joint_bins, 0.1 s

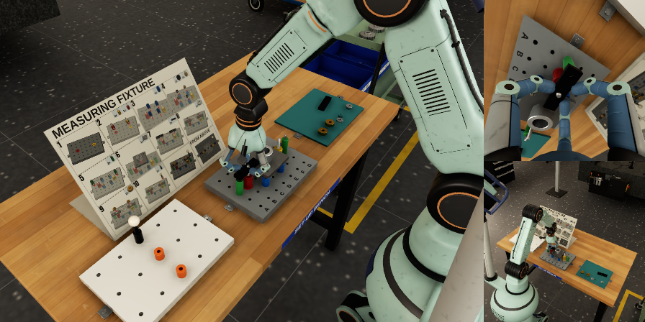R joints -6 22 114 -1 34 6, 438 51 927, 4 1 -100, 100 2 4, 25, tips 0 -23 133, 16 10 132, -16 10 132. Torso joints 281. Base. Camera 4 610 1619, 45 -57 -69, -78 -63 1

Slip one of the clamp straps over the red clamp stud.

128 129 128 128 127 128 19 128 128 128 128 128 128 128 128 128 128 128 128 128
